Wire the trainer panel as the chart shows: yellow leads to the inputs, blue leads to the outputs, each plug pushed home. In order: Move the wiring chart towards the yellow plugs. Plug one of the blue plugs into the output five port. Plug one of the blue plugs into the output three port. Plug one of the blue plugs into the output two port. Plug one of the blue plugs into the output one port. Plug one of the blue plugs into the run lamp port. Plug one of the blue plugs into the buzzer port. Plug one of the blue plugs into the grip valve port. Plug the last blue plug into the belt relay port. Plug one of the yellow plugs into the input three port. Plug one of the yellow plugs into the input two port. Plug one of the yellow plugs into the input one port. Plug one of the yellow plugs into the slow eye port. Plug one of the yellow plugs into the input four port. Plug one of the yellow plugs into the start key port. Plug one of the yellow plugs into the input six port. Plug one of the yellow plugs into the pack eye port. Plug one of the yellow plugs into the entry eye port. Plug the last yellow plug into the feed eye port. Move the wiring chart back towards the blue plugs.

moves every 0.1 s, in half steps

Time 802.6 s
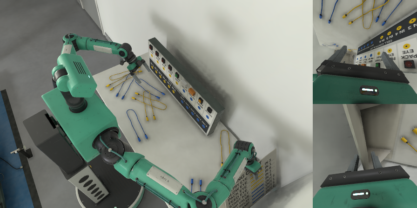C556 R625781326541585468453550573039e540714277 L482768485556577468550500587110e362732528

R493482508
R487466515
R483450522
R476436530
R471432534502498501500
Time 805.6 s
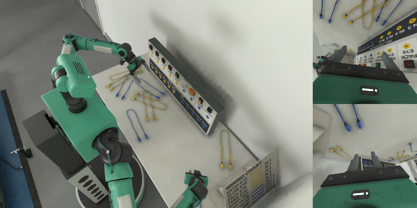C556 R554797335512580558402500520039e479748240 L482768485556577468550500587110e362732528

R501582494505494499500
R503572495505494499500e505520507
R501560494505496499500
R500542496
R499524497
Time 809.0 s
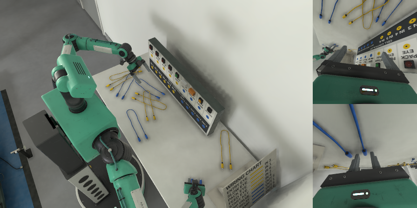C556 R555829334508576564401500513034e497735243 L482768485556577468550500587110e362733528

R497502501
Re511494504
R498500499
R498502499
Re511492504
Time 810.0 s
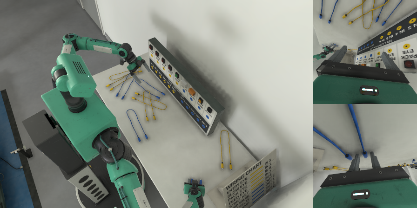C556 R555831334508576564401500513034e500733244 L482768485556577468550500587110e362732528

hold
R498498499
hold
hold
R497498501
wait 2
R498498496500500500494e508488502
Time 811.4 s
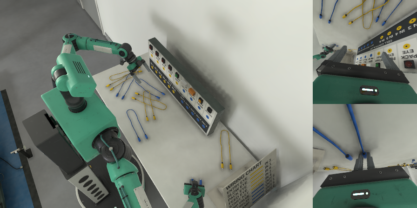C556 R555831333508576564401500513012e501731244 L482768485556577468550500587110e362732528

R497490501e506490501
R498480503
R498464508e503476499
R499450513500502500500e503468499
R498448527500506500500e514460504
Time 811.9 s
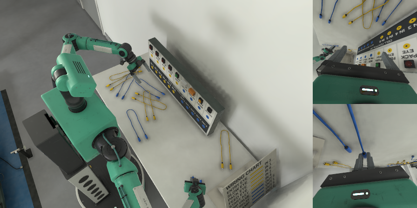C556 R555823335509576564401500514012e501726244 L482768485556577468550500587110e362732528

R498456540500512500500
R499470550500516500500
R499482555500520500500
R497488558500520500500
R498490556500520500500
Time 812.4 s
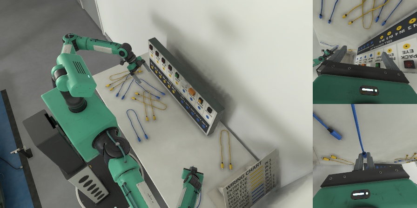C556 R555817349519577561404500530012e509719248 L482768485556577468550500587110e362732528

R499492555500520500500
R498492556501522498500
R499492562501524498500
R500492567500526500500
R500490572500528500500
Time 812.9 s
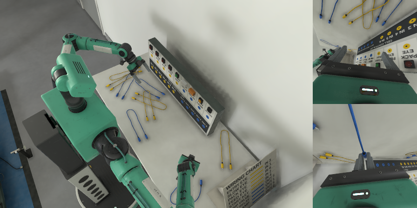C556 R555816364530577557411500546012e521723256 L482768485556577468550500587110e362732528

R498490575500528500500e575510571
R497492577500530500500
R497492577500530500500e571522585
R498490575501530498500
R496492574500528500500
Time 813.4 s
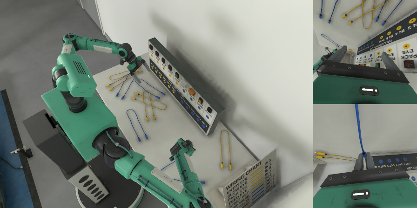C556 R555814384544577547427500568012e540728277 L482768486556577468550500587110e362732528

R498488575500528500500
R499492573500528500500e554516607
R508496569500524500500
R520500565500518500500
R535508555500512500500
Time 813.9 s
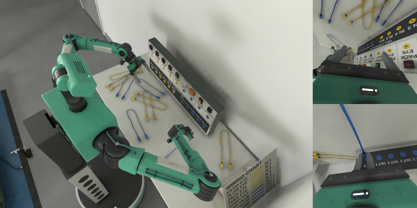C556 R558813405553577535445500584012e552732302 L482768486556577468550500587110e362732528

R546514545e515506555
R549514535
R544512528
R531508518
R516504509
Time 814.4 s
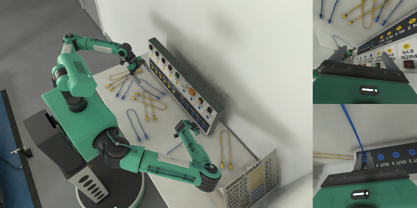C556 R569817413554577535446500584012e554733311 L482768486556577468550500587110e362732528

R505500503
hold
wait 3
R499500497
hold
hold
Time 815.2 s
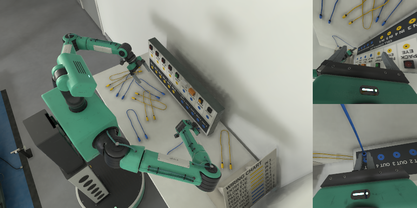C556 R570817413554577535446500584012e554734312 L482768486556577468550500587110e362732528

hold
R503498499
R507500500
R509502501
R508502502
R509500505
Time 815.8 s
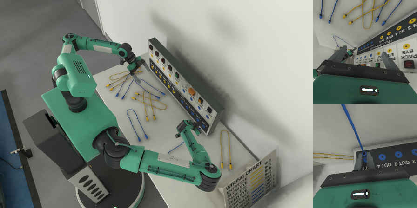C556 R572818413554577535446500584012e554734312 L482768486556577468550500587110e362732528

R509498505
R509498505
R509498505e504494514
R507498504
R505498503
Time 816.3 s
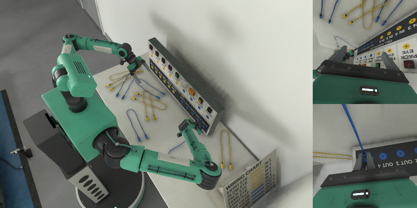C556 R574818415554577535446500584012e555733314 L482768486556577468550500587110e362732528

R503496502
R502496501
R502498501
R503498502
R503498502
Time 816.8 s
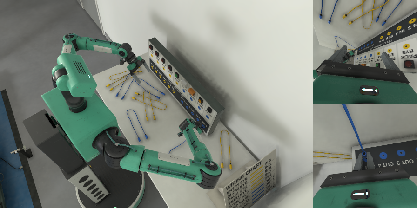C556 R575818416554577535446500584012e555733314 L482768486556577468550500587110e362732528

R502498501
R502498501
R502498501
R503498502
hold
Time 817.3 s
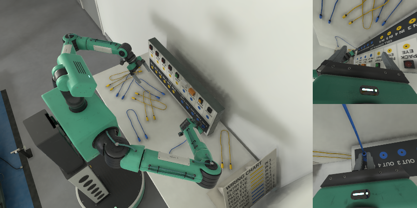C556 R576818416554577535446500584012e555733315 L482768486556577468550500587110e362732528

R504496500
R505498499
R507500500
R507500500
R499498497
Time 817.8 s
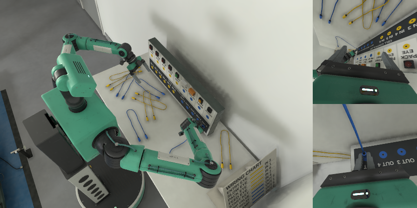C556 R577818417553577535446500584012e555733315 L482768486556577468550500587110e362732528

hold
hold
hold
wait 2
R500500496
hold
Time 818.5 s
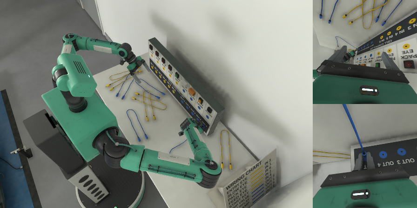C556 R577818417554577535446500584012e555733315 L482768486556577468550500587110e362732528

R502500497
R504500498
R505500499
R507498500
hold
R509500501
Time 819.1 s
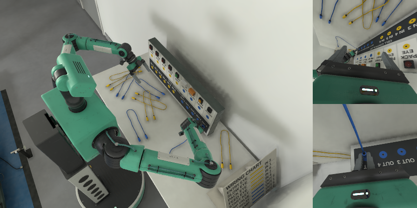C556 R577818417553577535445500584012e555733315 L482768486556577468550500587110e362732528

R509500501
R511500502
hold
R512500503
hold
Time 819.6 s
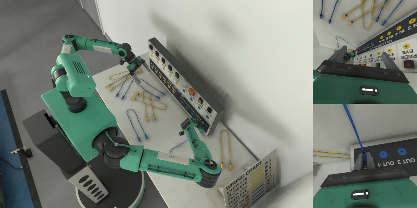C556 R577818417553577535445500584012e555733315 L482768486556577468550500587110e362732528

R512498503
R511498502
R512500503
hold
R512500503
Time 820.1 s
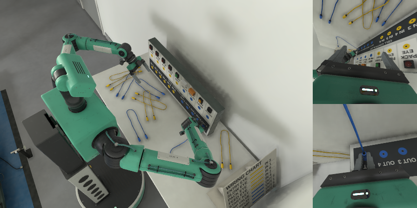C556 R578818418553577535446500584012e555733316 L482768486556576468550500587110e362732528

hold
R514500504
R516500505
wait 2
R513500501
R510500499
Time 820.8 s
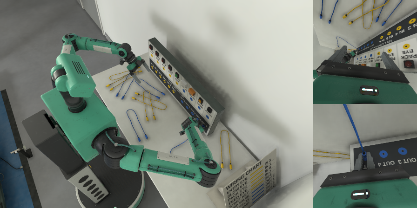C556 R578818418553578535446500584012e555733316 L482768486556577468550500587110e362732528

R505500499
R502498497
hold
R502498497
hold
hold
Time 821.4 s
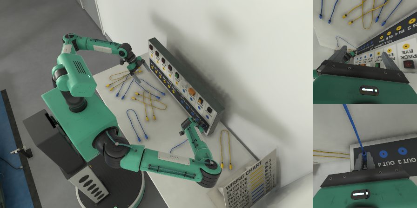C556 R578818418553577535446500584012e555733315 L482768486556577468550500587110e362732528

hold
R499498495
R497498494
hold
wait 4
R499498497500500500500
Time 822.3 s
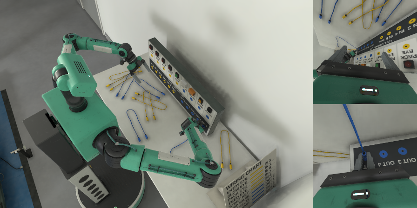C556 R578818418554576535445500584012e555733315 L482768486556577468550500587110e362732528

hold
hold
hold
R498498499500500500500
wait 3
R498498499500500500515
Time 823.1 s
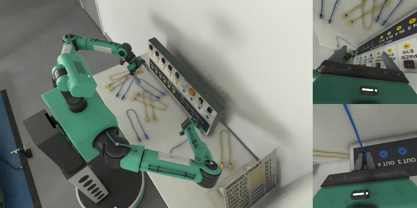C556 R578818418554577536445499584016e555733315 L482768486556577468550500587110e362732528

R499498497500500500514
hold
R498498499
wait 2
L498500499500500500497
R494492494500502500500 L500504500
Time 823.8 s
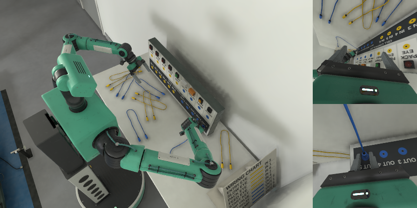C556 R578818418554577535445499584026e555733315 L482768486556577468550500587107e362732528

R487482490498502499500 L502512501501502498487
R478466483 L507526504
R469454478 L515538506503502499485
R459442474 L521548508503502499500
R452436470500502500500e495472469 L524556507504504498486
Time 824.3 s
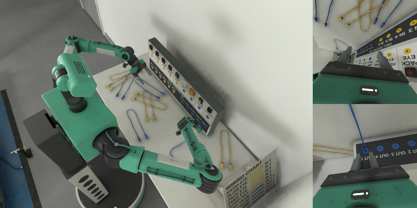C556 R570807413554577535446500584026e554730309 L486778487555577468552499585072e365736527

R451438465500504500500 L525558510504504498500
R457446459500506500500 L526558511504504498485
R470462452500512500500 L527558509504504498500
R483476446500518500504 L526558508504504498487
R496492440500524500500 L526558508504504498500
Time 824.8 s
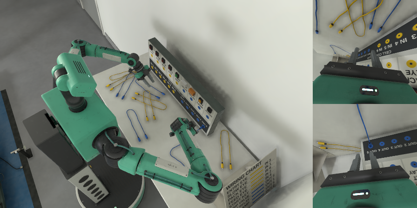C556 R562796400558577529455500589030e551726299 L493794490556576467555495583039e371743527

R505502436500530500500e491498476 L529556510504502498494e533524496
R509508432498532499500 L533554510503502499500
R509508432498532499500 L538550510
R508508431500532500500 L541546510501500498500
R507508432500532500500 L542542508501500498496
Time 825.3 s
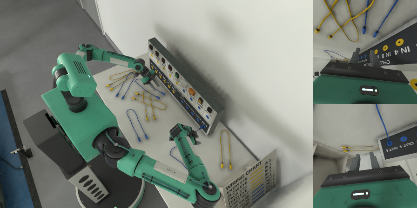C556 R565798383563577511483500598030e548726291 L504808493556576467557493582029e381750525

R507508432500532500503 L539536509
R507508432500532500500 L534530508
R507508432498534499500 L522522506
R507506432498532499497 L512512503
R504508433500532500500e488494477
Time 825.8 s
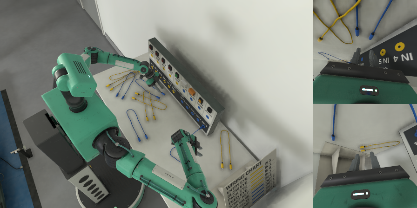C556 R567801365564577492512500599030e544727283 L511815494556576468557493582029e389755523

R502508432500532500500
R504506433500532500500
R505506431500532500500
R506506434498532499500
R503508435497532501500
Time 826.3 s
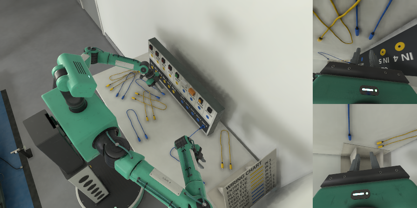C556 R569803349560576475538500593030e539727276 L511815494556576468557493582029e389755523

R503508435500532500505
R504506433500532500500
R502506441500528500500 L498498499
R501504450500524500500
R501502466500518500500
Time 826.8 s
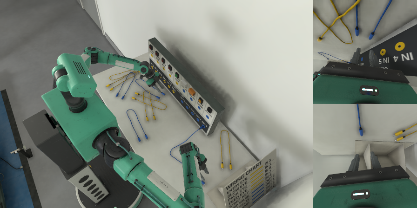C556 R570806332550577460562501578035e534726269 L511815494556576468557493582029e389755523

R500500479498510499500
R498498492498504499500
R498498496500502500503
hold
R497498501500500500495
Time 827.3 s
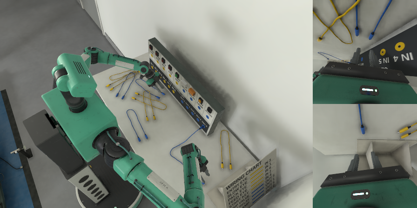C556 R570806330548577458565501576038e533726269 L511815494556576468557493582029e389755523

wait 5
L497498501
hold
R497496501
hold
R497498501
L497500501
L499504502
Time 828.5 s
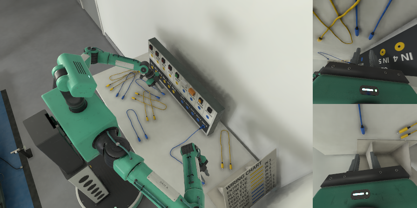C556 R570806330548577458565501576034e534726269 L511815495556576468557493582029e389755523

L501508503500500500503
L506518506e514504496
L511528509500500500495
L513536510501500498500
L513540510
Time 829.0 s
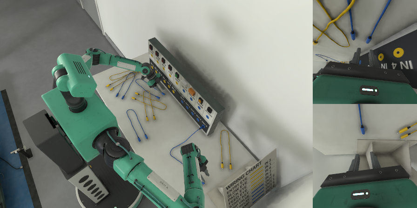C556 R570806330548577458565501576034e534726269 L513820496556576468557493582027e392758521

L508538509
L506534506
L502524504
L500514500
hold
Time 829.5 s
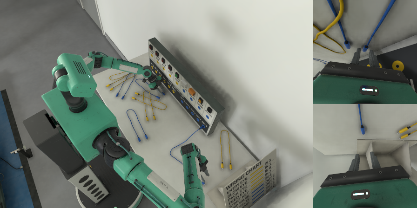C556 R570806330548577458565501576034e534726269 L515829498556576468557493582027e394762519

hold
hold
L498500499
L498502499
L497504498
hold
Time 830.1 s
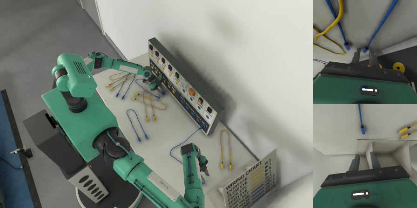C556 R570806330548577458565501576034e534726269 L515830498556576468557493582027e394762519

L498502499
hold
L498502499
hold
L497502501
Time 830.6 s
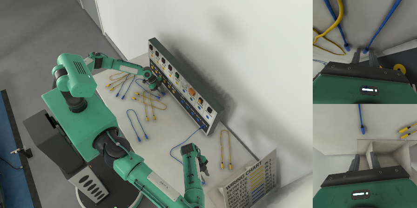C556 R570806330548577458565501576034e534726269 L515831497556576468557493582027e395763518

L497504501
L497498501
hold
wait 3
L498498499
L498498499500500500494
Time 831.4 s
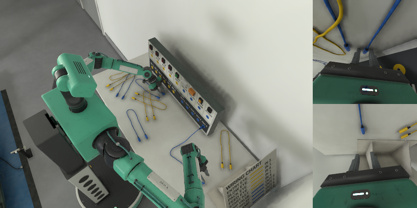C556 R570806330548577458565501576034e534726269 L515831498556576468557493582027e394763518

hold
hold
hold
L497496501500500500479
hold
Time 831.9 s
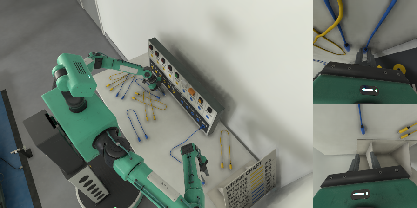C556 R570806330548577458565501576034e534726269 L515830497556576468557493582013e395763518

hold
hold
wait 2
L495496497
L490490497
L482482494
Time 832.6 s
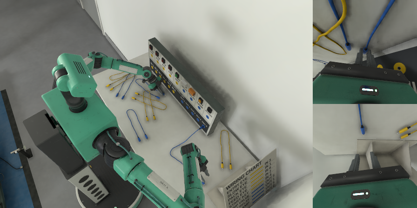C556 R570806330548577458565501576034e534726269 L514829497556576468557493582013e394762519

L476474493500498500500
L468462491
L463452492498498499500
L459446495497496501500
L457442498496494502500
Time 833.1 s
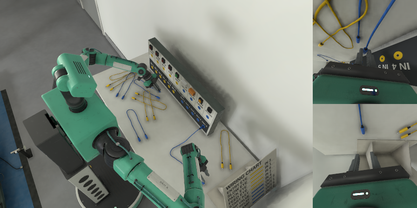C556 R570806330548577458565501576034e534726269 L505818495557576469554494584013e385757522

L459438504496494502500
L459438507497492501500e460464514
L461438508497492501500
L460434509495492501500
L460434509495492501500
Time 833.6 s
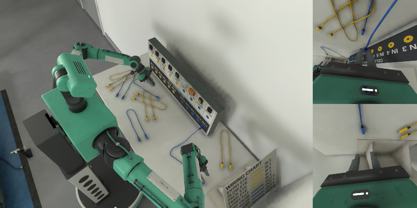C556 R570806330548577458565501576034e534726269 L495801498558576471548497588013e373748526

L461434508496492502500
L465432508497492501500
L470432508497492501500
L476430509499494502500e476466505
L478430510499494502500
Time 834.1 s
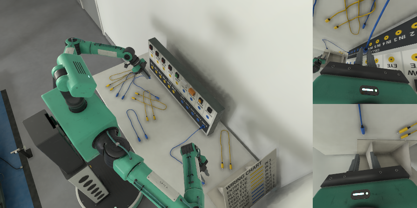C556 R570806330548577458565501576034e534726269 L487784500559576474541499591013e363740527

L481426510499494502500
L483424509498494499500
L487426511500494500500
L488428509500494500500
L488424509500494500500
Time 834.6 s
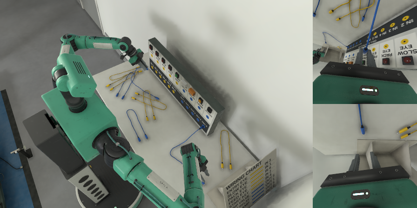C556 R570806330548577458565501576034e534726269 L484764503560576477536500593013e359733527

L488426509500494500500e496470502
L488426509500494500500
L488424509500494500500
L488422509500494500500
L488424509500494500500
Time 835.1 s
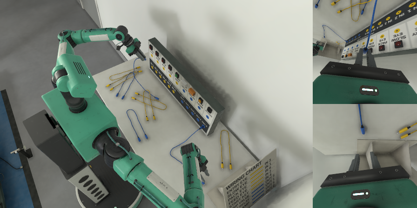C556 R570806330548577458565501576034e534726269 L481744505561577481530500595013e358726527

L488426509500494500500
L487426511500494500500e502472501
L487426511500494500500
L487426511500494500500
L488428509500494500500
